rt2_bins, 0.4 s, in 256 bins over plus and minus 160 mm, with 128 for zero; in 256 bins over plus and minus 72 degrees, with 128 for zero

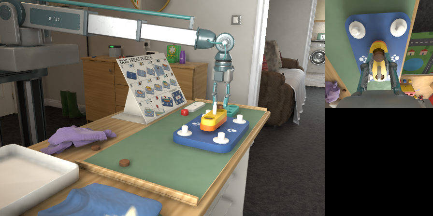R 858 201 119, 0 0 -100, 100 -6 0, 29. Camera 1121 -847 389, -42 87 -27, 90 44 1

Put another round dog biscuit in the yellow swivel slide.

0 128 128 119 128 128 128 186
